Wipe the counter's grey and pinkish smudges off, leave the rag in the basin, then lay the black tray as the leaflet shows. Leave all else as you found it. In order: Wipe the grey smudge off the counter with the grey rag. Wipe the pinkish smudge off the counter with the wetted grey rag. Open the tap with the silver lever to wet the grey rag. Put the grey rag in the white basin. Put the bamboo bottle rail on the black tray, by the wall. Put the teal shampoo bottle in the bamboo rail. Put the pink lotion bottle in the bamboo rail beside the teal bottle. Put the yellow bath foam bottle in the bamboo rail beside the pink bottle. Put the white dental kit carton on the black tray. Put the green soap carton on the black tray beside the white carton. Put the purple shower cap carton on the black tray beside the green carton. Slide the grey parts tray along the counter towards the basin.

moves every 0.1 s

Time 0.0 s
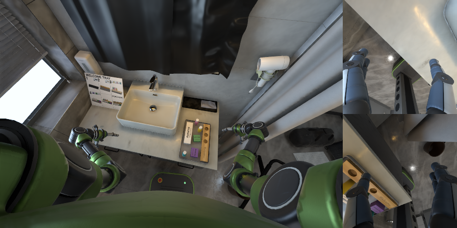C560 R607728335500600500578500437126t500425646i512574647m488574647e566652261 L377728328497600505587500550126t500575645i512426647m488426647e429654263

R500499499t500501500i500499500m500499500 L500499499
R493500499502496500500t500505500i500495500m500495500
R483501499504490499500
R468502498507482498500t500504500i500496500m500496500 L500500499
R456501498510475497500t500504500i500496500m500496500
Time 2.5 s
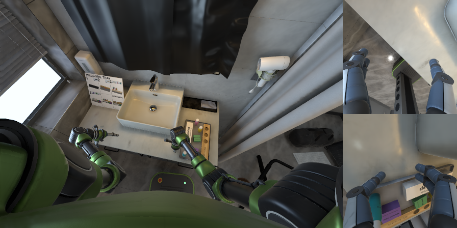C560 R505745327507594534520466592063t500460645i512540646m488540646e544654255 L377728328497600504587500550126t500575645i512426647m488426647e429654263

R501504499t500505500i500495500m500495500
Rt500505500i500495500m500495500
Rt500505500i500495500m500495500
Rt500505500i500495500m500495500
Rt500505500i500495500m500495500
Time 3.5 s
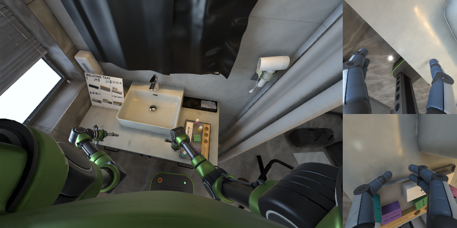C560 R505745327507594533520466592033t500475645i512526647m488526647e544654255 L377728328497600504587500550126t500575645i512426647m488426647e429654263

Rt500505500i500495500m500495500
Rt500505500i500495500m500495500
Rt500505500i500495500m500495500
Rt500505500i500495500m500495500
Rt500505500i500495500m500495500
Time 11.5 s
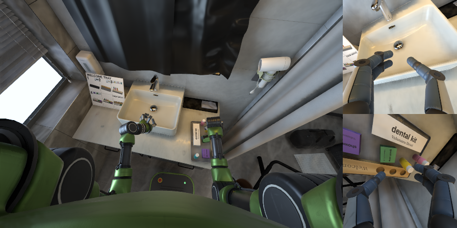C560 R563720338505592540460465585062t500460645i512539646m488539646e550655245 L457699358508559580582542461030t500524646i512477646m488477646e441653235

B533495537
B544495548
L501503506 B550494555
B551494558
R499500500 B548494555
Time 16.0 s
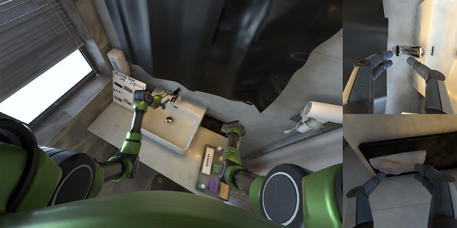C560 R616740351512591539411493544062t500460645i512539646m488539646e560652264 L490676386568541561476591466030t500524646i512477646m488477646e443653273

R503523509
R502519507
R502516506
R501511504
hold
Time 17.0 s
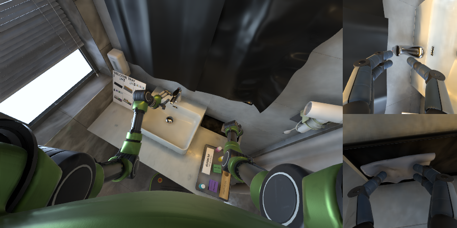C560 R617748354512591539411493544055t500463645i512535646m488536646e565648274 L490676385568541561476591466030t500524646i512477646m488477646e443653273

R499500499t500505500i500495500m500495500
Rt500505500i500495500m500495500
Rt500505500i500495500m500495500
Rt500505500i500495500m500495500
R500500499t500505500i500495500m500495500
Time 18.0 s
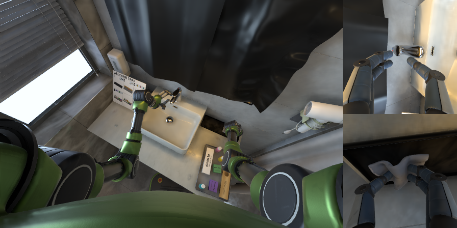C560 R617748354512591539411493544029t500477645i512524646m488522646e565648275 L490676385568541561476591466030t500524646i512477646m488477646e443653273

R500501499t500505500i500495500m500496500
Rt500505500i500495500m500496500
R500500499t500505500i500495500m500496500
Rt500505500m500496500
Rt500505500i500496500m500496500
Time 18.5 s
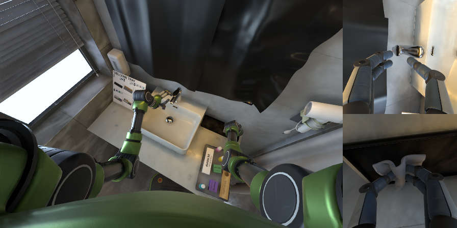C560 R617748354512591540411493544016t500485646i512519646m488516646e565648275 L490676386568541561476591466030t500524646i512477646m488477646e443653273

Rt500505500i500496500m500496500
Rt500505500i500496500m500496500
Rt500505500i500496500m500496500
Rt500505500i500496500m500495500
Rt500505500i500496500m500495500
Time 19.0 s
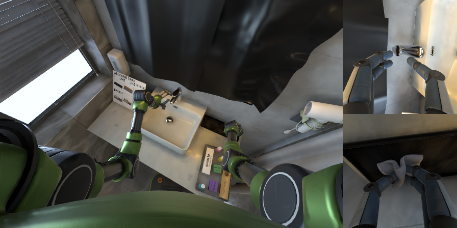C560 R617748354512591540411493544004t500492646i512515646m488511647e565648275 L490676385568541561476591466030t500524646i512477646m488477646e443653273

Rt500506500i500496501m500495500
Rt500506499m500494499
Rt500502499i500495500m500493499
Rt500508496i500496498m500494497
Rt500519491i500488495m500486494
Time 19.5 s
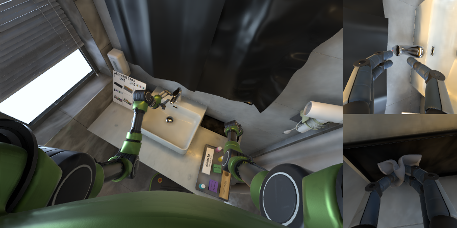C560 R617748354512591540411493544002t500492647i512513647m488510648e565648275 L490676386568541561476591466030t500524646i512477646m488477646e443653273

Rt500528484i500481491m500479489
Rt500530481i500479490m500476488
hold
hold
hold
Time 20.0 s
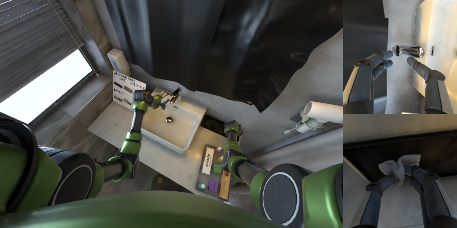C560 R617748354512591540411493544000t500494646i512512646m488510647e565648275 L490676385568541561476591466030t500524646i512477646m488477646e443653273

hold
hold
hold
hold
hold
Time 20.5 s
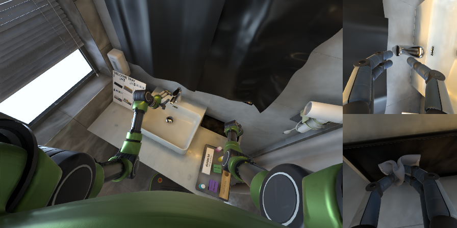C560 R617748354512591540411493544000t500494646i512512646m488510647e565648275 L490676385568541561476591466030t500524646i512477646m488477646e443653273

R500486499
R498473498500499499500
R489463494500493497500
R476461488499486496500
R459464480498481495500
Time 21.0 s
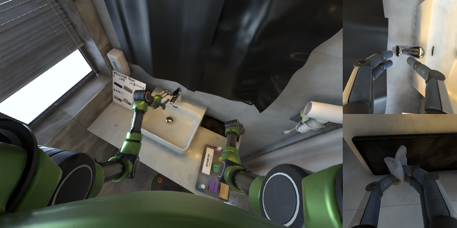C560 R612737352511591540407496535000t500494646i512512646m488510647e559652264 L489676385568541561476591466030t500524646i512477646m488477646e443653273

R446468473498479494500
R438474467498479494500
R435479464497480494500
R435483461497481495500t500528482
R436486459496482496500
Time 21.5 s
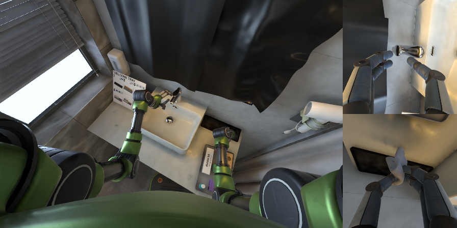C560 R586726338508592538400506507000t500494646i512512646m488510647e549655238 L490676386568541561476591466030t500524646i512477646m488477646e443653273

R438490456496482496500
R438492455495482496500
R440496452495482497500
R441498450494482497500
R444502447494482497500i500480491
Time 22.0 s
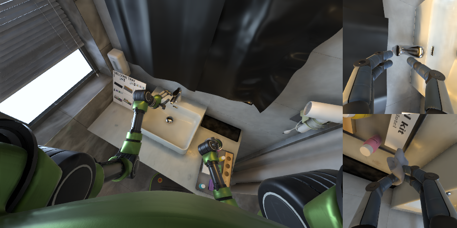C560 R560724318504595532403511480000t500494646i512511646m488510647e554651216 L490676386568541561476591466030t500524646i512477646m488477646e443653274

R446505446493482497500
R449510444492482498500
R451513443491482498500
R455518440489482499500
R460522439488481499500
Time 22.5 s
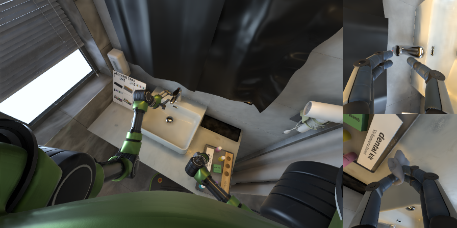C560 R538729293501598521412511454000t500495646i512511646m488510647e575646213 L490676386568541561476591466030t500524646i512477646m488477646e443652274

R467527442485480499500
R474531448484480498500
R483535464486485498500
R491536480490491499500
R496533492
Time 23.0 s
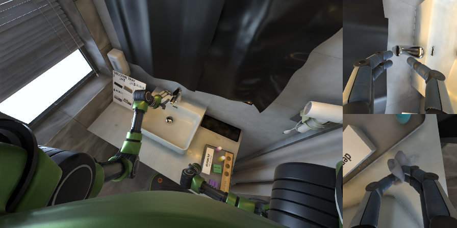C560 R530743276501600503425503434000t500495646i512511646m488510647e582647225 L490676386568541561476591466030t500524646i512477646m488477646e443653274

R499528496497498500500
R499517498
R500508499
hold
hold
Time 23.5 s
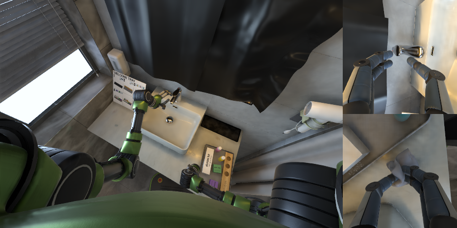C560 R529749276501600501426502433000t500495646i512511646m488510647e579649226 L490676386568541561476591466030t500524646i512477646m488477646e443653274

R499501498
R496501493
R492502485
R486502474
R482501466
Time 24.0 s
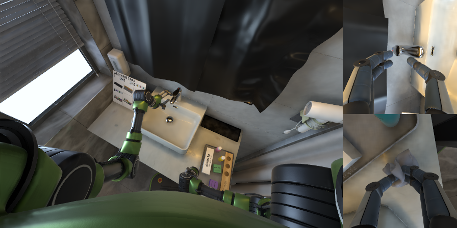C560 R526749270501600502426502433000t500495646i512510646m488510647e581649230 L490676386568541561476591466030t500524646i512477646m488477646e443653274

R483501467500500500500
R487502474
R495502490
R504502506
R512502523
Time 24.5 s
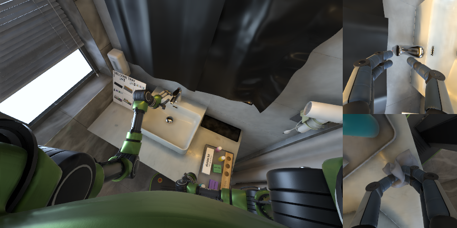C560 R523750264501600502426502433000t500495646i512511645m488510647e581649237 L490676386568541561476591466030t500524646i512477646m488477646e443653274

R519501532
R519501532
R515501525
R506501510
R497502493
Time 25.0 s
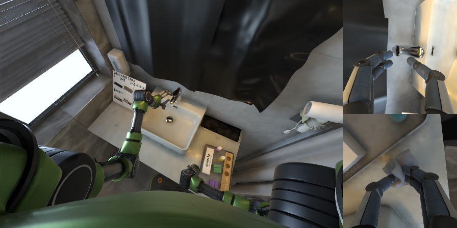C560 R529750274501600501425502433000t500495646i512510645m488510647e579649227 L490676386568541561476591466030t500524646i512477646m488477646e443653274

R488502476
R483502466
R483502466
R487503474
R495503490
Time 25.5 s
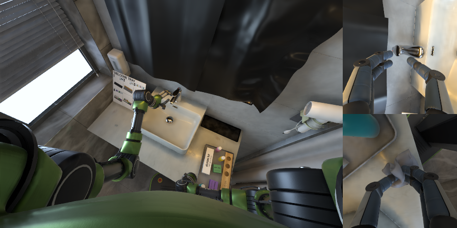C560 R522750263501600503426503433000t500495646i512510645m488510647e581649237 L490676386568541561476591466030t500524646i512477646m488477646e443653274

R504502506
R513502522
R519502532 L500499499
R519502533
R516502527
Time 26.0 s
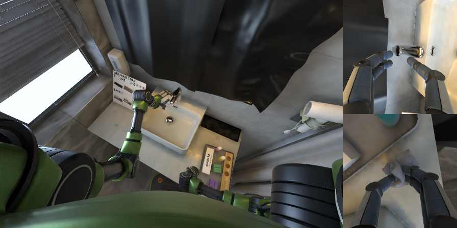C560 R528750273501600501426501433000t500495645i512511645m488510647e580649230 L490676386568541561476591466030t500524646i512477646m488477646e443653274

R510502516
hold
R502502502
hold
hold
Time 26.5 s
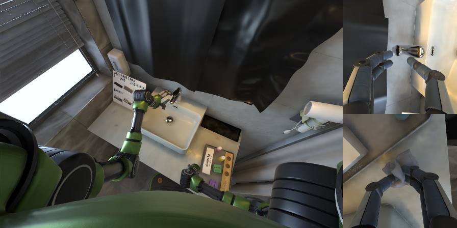C560 R529750276501600501426502433000t500495645i512511645m488510647e579649226 L490676386568541561476591466030t500524646i512477646m488477646e444652274

R501488500 L501500500
R501473500501500500500 L502501500
R502456502506501503500 L503502501
R502445505511502505500 L504502500
R502438513515504508500 L504502500500500499500
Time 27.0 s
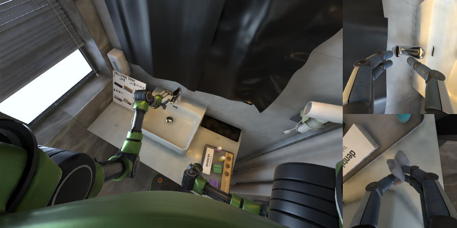C560 R530735277497600509425504434000t500495645i512510645m488510647e586646223 L491677386568541561476591466030t500524646i512477646m488477646e444652274

R501435521516505508500 L504502500
R500436531516505509500 L503502501
R498440539515505508500 L503502502
R495447548515505508500 L502502503
R491454555515506508500 L502501503
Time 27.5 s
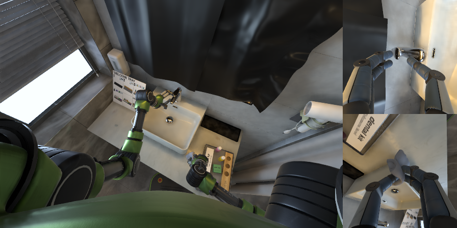C560 R528709294486594532419508442000t500495645i512510645m488510647e589641214 L492678388568540561477591465030t500524646i512477646m488477646e444652275

R487465561514506508500 L503501503
R484475565513506508500 L503501502
R481486567513505507500 L504501502
R479496568512505507500 L503501503
R477505567511505507500 L504501503
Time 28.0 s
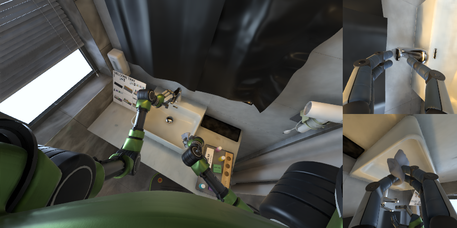C560 R521701323479584549414508450000t500495645i512510645m488510647e571649216 L494679389568540561477591466030t500524646i512477646m488477646e445652277

R475512566511505507500 L504501502
R473517564510504507500 L504501502
R472521563510504507500 L504500502
R472524562510503508500 L504500502
R472526561510503508500 L503500502
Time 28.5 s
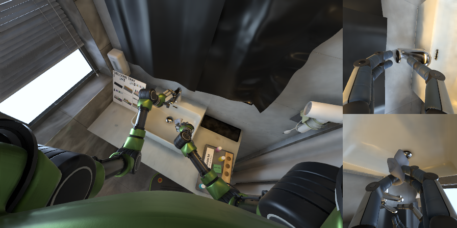C560 R509709352474573563410505456000t500495645i512510645m488510647e555654235 L496679390568540561477591465030t500524646i512477646m488477646e445651278

R471526560511503508500 L503501502
R471524560511503509500 L503501502
R472518556510502508500 L503501502
R475511551508501507500 L503500501
R480505541505500504500 L503500501
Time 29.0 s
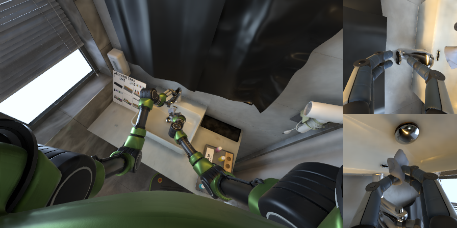C560 R498717377468560573408501460000t500495645i512510645m488510647e541653257 L497680392568540561477591465030t500524646i512477646m488477646e446651279

R485501531503500502500 L503500500
R491500517
R496499507
hold
hold
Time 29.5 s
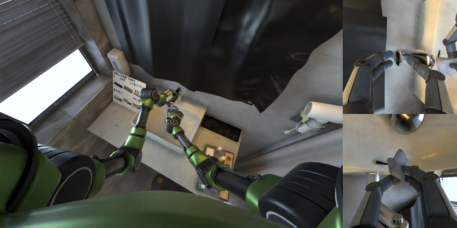C560 R495717384468559574408501460000t500495645i512510645m488510647e537651266 L498680392568540561477591466030t500524646i512477646m488477646e446651279

hold
hold
hold
hold
hold
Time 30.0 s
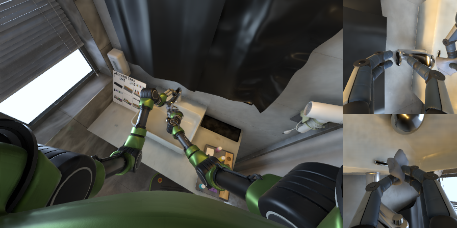C560 R495717384468559574408501460000t500495645i512510645m488510647e536651266 L498680392568540561477591465030t500524646i512477646m488477646e446651280

hold
hold
hold
hold
hold
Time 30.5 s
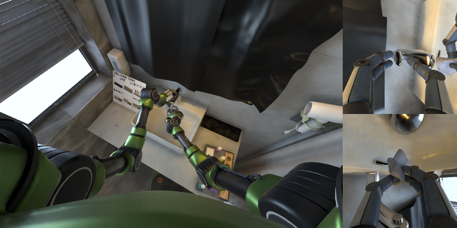C560 R495717384468559574408501460000t500495645i512510645m488510647e536651266 L498680392568540561477591465030t500524646i512477646m488477646e446651280

hold
hold
L502499501t500495500i500504500m500504500
L503499503
Lt500495500i500505500m500505500
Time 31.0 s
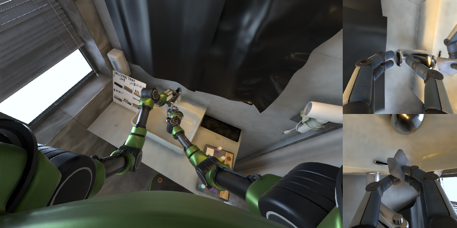C560 R495717384468559574408501460000t500495645i512510645m488510647e536651266 L498680393568540561477591465023t500520646i512480646m488480646e446651280

Lt500495500i500505500m500505500
L501496500t500495500i500505500m500505500
L501494501t500495500i500505500m500505500
L501490502t500495500i500505500m500505500
L502489502t500496500i500505500m500505500
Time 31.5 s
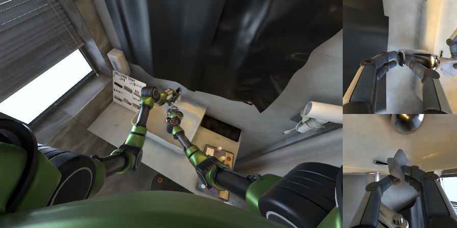C560 R495717384468559574408501460000t500495645i512510645m488510647e536651266 L499678393568541561477591465011t500516647i512487647m488487647e447650281

L503487503t500496498i500501499m500501499
L503487504t500488494i500505497m500505497
Lt500482491i500510495m500510495
L502494501t500478489i500513494m500513494
Lt500477487i500515493m500514493
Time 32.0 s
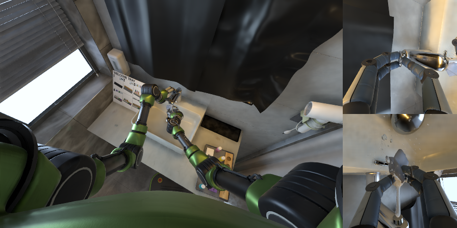C560 R495717384468559574408500460000t500495645i512510645m488510647e536651266 L499675395568541561477591465000t500510644i512492644m488493644e447649283

Lm500513494
L500498499t500478488
Lt500479488
hold
Lt500479489
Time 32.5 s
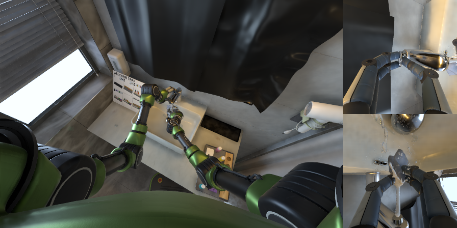C560 R495717384468559574408501460000t500495645i512510645m488510647e536651266 L499675395568540561477591465000t500510643i512492644m488493644e447649283

hold
L500499498
L499503497
L498508495
L497513493
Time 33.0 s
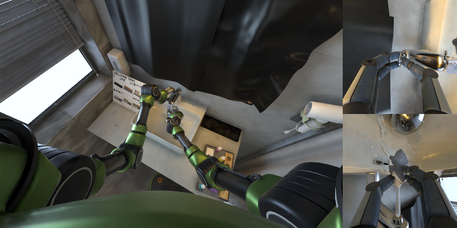C560 R495717384468559574408501460000t500495645i512510645m488510647e536651266 L499676395568540561477591466000t500509643i512491644m488492644e447650283

L497516492t500482490
L498517494i500515493
L499516496t500482491i500514494m500513494
L499513497
L500510498
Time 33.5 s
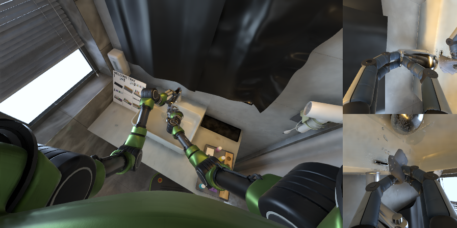C560 R495717384468559574408501460000t500495645i512510645m488510647e537651267 L499680394569539561478592467000t500509644i512491644m488491644e447650281

hold
hold
L500509499t500484491m500515494
R500500500
hold
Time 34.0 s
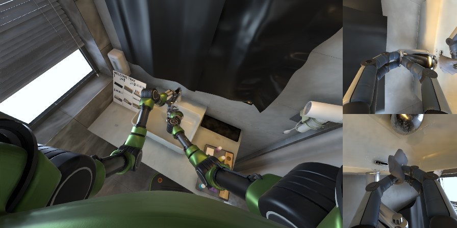C560 R495717384468559574408501460000t500495645i512510645m488510647e536651268 L499681394569539562478592467000t500508644i512490644m488490644e446650282

hold
L500504499t500485492i500512496m500512496
L500501499t500493496i500506498m500506498
L501500499t500501500i500499500m500500501
Lt500502500i500498500m500498500
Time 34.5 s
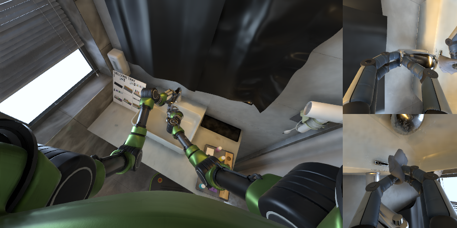C560 R495717384468559574408501460000t500495645i512510645m488510647e536650267 L498680394568540561477591466003t500510644i512489645m488489645e446650281

Lt500502500i500497500m500497500
Lt500503500i500496500m500497500
Lt500511501i500490501m500490501
Lt500511501i500489501m500489501
L500499498t500509501i500493501m500493501
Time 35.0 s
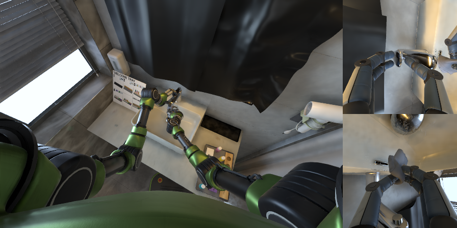C560 R494717384468559574408501460000t500495645i512510645m488510647e536651266 L499681393568540561477591466025t500520645i512479645m488479646e447650281

Li500497501
R501499497 L496497495
R503499493 L488495488t500502501
R505499489 L480492481498498500500t500501500
R506500485 L476492476494494501500t500501500
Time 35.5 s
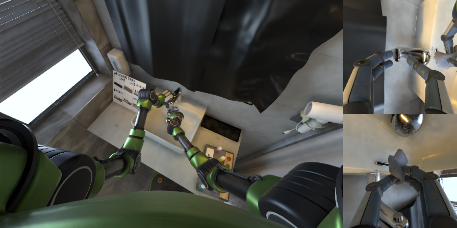C560 R496717381468559574408501460000t500495645i512510645m488510647e537651264 L494679389567541561477591464029t500524645i512477646m488477646e445651277

R507499483 L472494473489489501500
R508499481 L468500469484484500500
R509499481499499499500 L462507464480479500500
R509499481496499496500 L457513459479477500500
R508497481495498493500 L452520456479476500500
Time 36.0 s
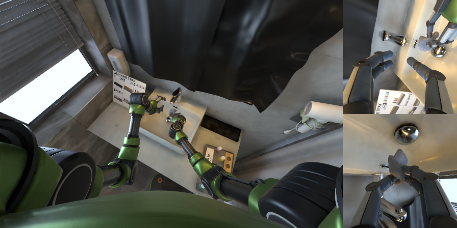C560 R499717374469562572409502459000t500495645i512510645m488510647e542653257 L477681375550558565491578438030t500524645i512477646m488477646e442654267

R508496480493497491500 L449525453480476500500
R509494480493496491500 L448529452482476500500
R509493480493496491500 L448531452484477501500
R509492481493496491500 L448533453486478501500
R509491482493495490500 L448534454487479501500
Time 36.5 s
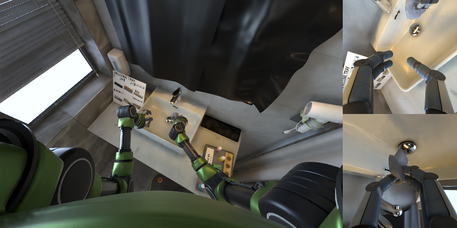C560 R503715366474573563412510453000t500495645i512510645m488510647e545654251 L454695355528574561516560421030t500524645i512477646m488477646e441655250

R510489483493495490500 L449535454488480501500
R510489483493495491500 L450536454488480502500
R509487484493495491500 L450537454489480502500
R509486485494494491500 L450537454490480503500
R508485486494494491500 L449538455492481503500
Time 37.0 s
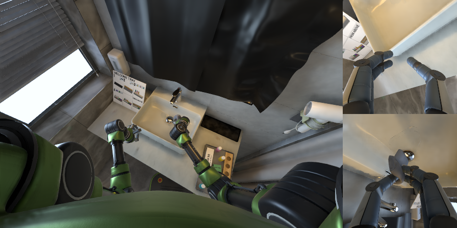C560 R507710359480582554419517444000t500495645i512510645m488510647e548655247 L431711335509584554539547421030t500524645i512477646m488477646e445653238

R508484487494494492500 L450538455492481503500
R508485487494494492500 L450539455493481503500
R508485489495494493500 L450539455493482504500
R507486490495494494500 L450539456494482504500
R506486492496495495500 L450539456494482505500
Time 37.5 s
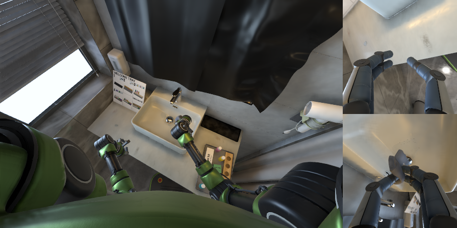C560 R510703354485588545426520436000t500495645i512510645m488510647e550655244 L409729316492589545558541430030t500524645i512477646m488477646e453652235

R505488493496496495500 L452539458495483505500
R504489494497496495500 L455536461495484505500
R504490494497497496500 L461531467496487504500
R503492495498497497500 L469524473497489504500
R502494496498498498500 L479516481498493503500
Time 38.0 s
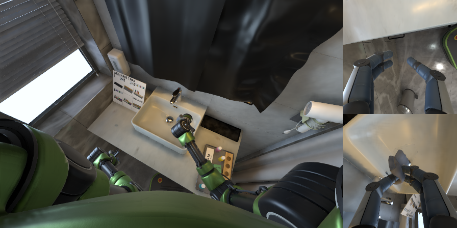C560 R512699352488591540431521431000t500495645i512510645m488510647e550655243 L391743300479590537569541441030t500524645i512477646m488477646e455653242

L489508490
hold
R501499499
hold
hold
